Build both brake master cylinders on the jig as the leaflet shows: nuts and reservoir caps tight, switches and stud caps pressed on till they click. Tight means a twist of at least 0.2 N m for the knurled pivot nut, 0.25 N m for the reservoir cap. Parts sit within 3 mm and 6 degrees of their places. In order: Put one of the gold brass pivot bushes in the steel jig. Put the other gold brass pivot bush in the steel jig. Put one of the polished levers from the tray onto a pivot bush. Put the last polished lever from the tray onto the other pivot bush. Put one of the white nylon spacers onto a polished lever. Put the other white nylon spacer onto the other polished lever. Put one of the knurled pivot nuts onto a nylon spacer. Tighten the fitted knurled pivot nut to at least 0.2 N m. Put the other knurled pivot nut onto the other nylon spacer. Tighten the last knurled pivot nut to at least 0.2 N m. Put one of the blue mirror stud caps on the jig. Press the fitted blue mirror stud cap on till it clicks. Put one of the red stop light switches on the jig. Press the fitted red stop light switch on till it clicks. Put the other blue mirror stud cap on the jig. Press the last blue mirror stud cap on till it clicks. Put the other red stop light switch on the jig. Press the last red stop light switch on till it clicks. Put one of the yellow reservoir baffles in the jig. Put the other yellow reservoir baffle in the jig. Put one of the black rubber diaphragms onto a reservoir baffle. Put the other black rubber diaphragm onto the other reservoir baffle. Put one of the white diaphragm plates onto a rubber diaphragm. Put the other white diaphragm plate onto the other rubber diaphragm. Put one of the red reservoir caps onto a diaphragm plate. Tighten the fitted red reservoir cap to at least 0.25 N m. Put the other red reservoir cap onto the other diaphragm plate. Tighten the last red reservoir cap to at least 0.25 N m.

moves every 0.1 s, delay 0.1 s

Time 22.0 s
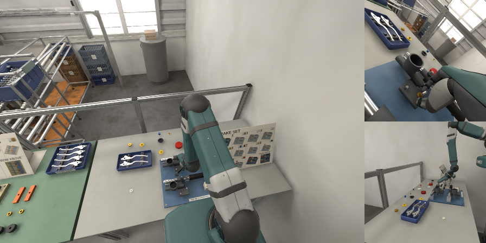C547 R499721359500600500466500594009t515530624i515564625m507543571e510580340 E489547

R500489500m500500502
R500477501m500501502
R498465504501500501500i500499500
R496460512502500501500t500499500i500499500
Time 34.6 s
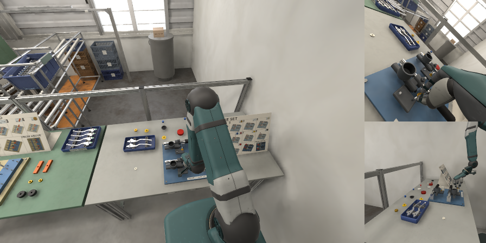C547 R505712354500600500470500596000t516537624i516557626m507544568e515572336 E489547

R500505500
R500504500
R500504500
R500504500
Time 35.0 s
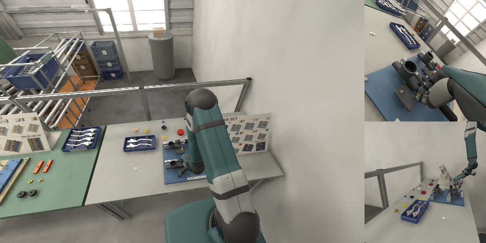C547 R505714354500600500470500596000t516537624i516557626m507544568e514574338 E489547

R500505500
R500506500
R500506501
R500505501
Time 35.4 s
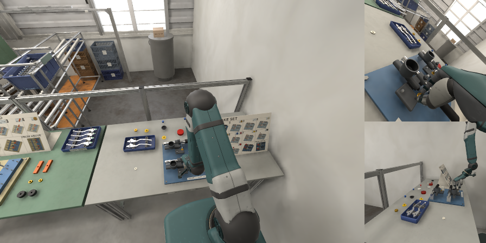C547 R505716354500600500470500596000t515537624i516556626m507544568e514576339 E489547

R500505500
R499506500
R499506500
R500505500
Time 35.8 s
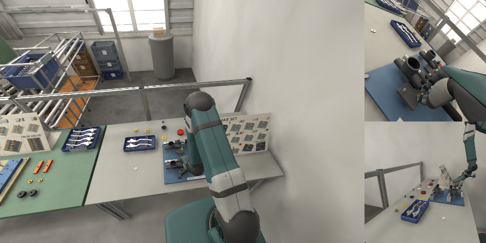C547 R505718354500600500470500595000t515536624i517556626m507544568e513579340 E489547

R500506501
R500506501
R500505500
R500503500
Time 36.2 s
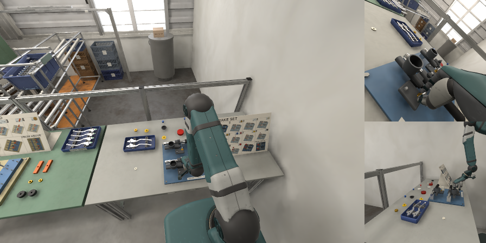C547 R505721354500600500470500595000t515536624i517556626m507544568e513581341 E489547

R500500500
hold
hold
hold
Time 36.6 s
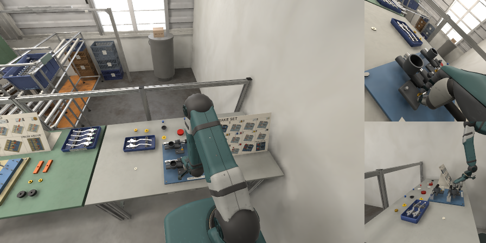C547 R505721354500600500470500595000t515536625i516556626m507544568e513581341 E489547

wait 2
Rt501505499i500496499
Rt500502500i500498500
Rt500499500i500501500
Rt500497500i500503500
Rt500495499i500505499
Rt500492499i499509499m500500502
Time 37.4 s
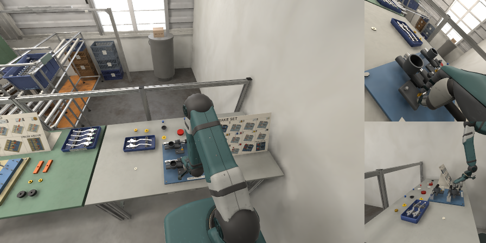C547 R505721354500600500470500595004t515532624i517557625m507544568e513581341 E489547

Rt500496500i498510500m500499504
Ri498511500
R499499502i498510501m500499503
R499492502i498510501m500500502
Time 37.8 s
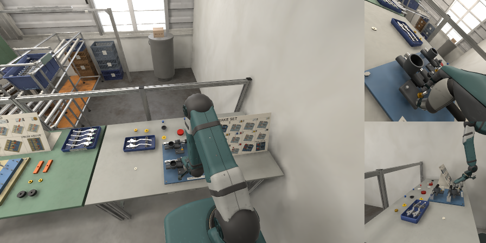C547 R505721354500600500470500596009t515529625i516561624m507543572e513581341 E489547

R499483501i498510502m499500502
R500473500
R501466500i500497501
R501468500i501494500
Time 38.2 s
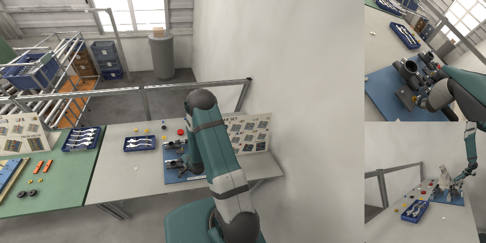C547 R505710354500600500470500596013t515529625i514570626m506543574e515570335 E489547

R501475500
R500486500499500499500
R500495500
R500499500500500500500i500499500
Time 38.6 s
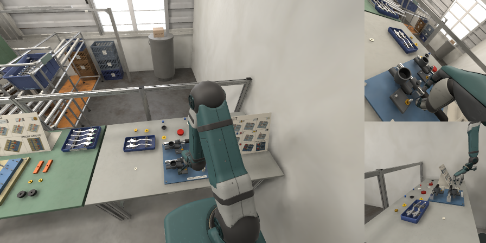C547 R505703354500600500470500595010t515529625i515565626m506543574e517562330 E489547

hold
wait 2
Rt500497501i500505501m500500504
Rt500485502i501517502m499504519
Rt500471501i504529501m499524542
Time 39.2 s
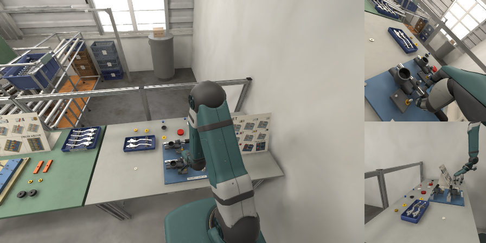C547 R505703354500600500470500595018t515524626i516571627m505543580e517562330 E489547

Rt500465498i506532498m499547544
Rt500473496i504522497m501558529
Ri505512497m501536510
Rm502521501
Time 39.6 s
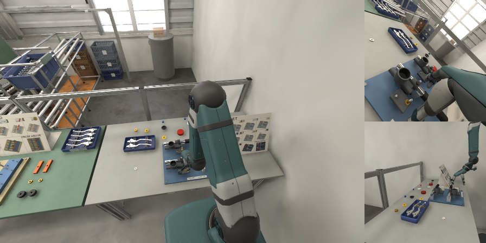C547 R505703354500600500470500595096t515490623i521604625m506599626e517562330 E489547

hold
Ri501503499
hold
hold
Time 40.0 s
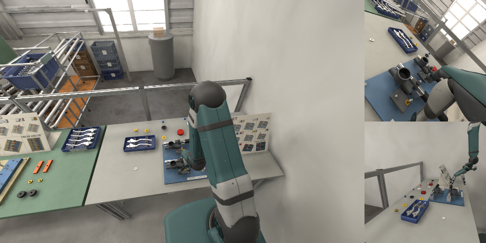C547 R505703354500600500470500595096t515488623i524604625m507607626e517562330 E489547

hold
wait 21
R510501504500503500500
R520502509500507500500
R531500513499510500500
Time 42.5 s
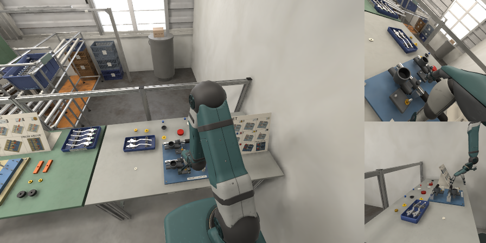C547 R508703355500600500473500596096t515488623i524605625m507607626e520563331 E489547

R539498515499512500500
R543495515500513500500
R545493514501513500500
R546491514501513499500
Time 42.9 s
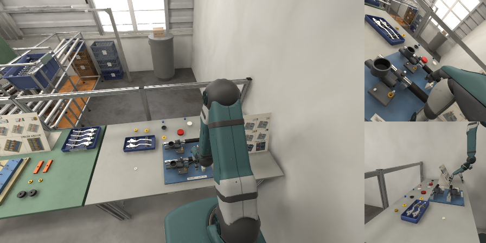C547 R525702362500600499493501600096t515488623i524605625m507607626e532561331 E489547

R545491513500513499500
R539492511500511500500
R531495509500508499500
R518497506500504499500
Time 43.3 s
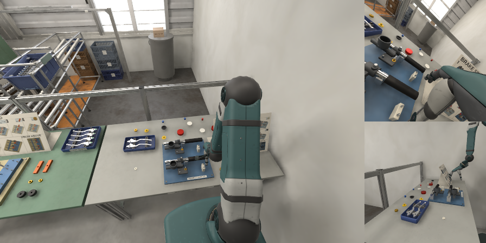C547 R541699367500600500509501600096t515488623i524605625m507607626e541558329 E489547

R508499502
hold
hold
hold
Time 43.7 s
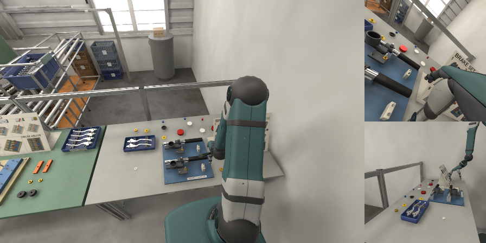C547 R543698367500600499510500599096t515488623i524605625m507607626e542558329 E489547

R500500500
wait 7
B496500506
B487500519
B475499536
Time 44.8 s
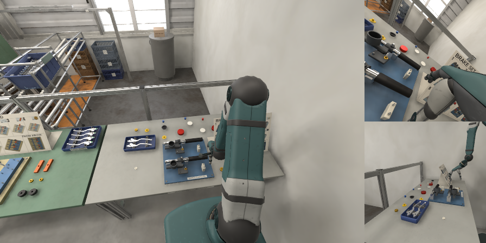C547 R543699367500600499510501599096t515488623i524605625m507607626e542558327 E489547

R499498497 B465498552
B458498563
B453497569
B451497573
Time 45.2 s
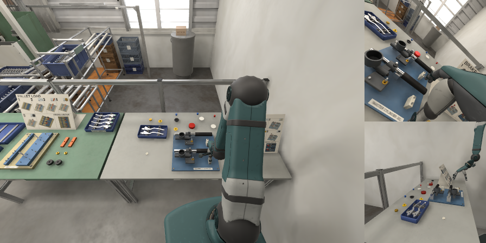C547 R543698367500600499510501600096t515488623i524605625m507607626e543558328 E489547

R500500499 B451496572
B454497567
B460497557
B469498545
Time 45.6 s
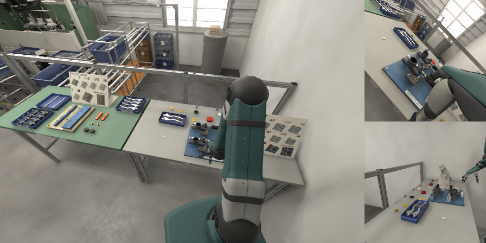C547 R543698368500600500510500600096t515488623i524605625m507607626e543558331 E489547

B479499530
R500501502 B490499513
R501501502 B501499505
B511499507
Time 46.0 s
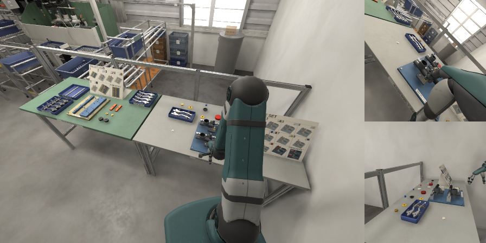C547 R543698368500600500510500600096t515488623i524605625m507607626e542558329 E489547

B521500515
B530500524
B538500530
B546501536
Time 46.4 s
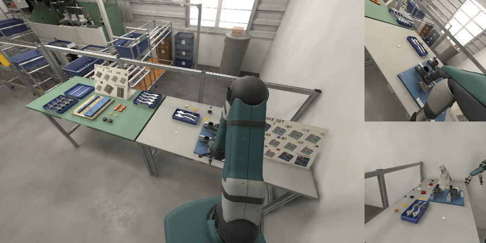C547 R543698368500600500510500600096t515488623i524605625m507607626e542558329 E489547

B554502542
R499500501 B560502545
R498500501500500500500 B564502547
R499500500 B568503551
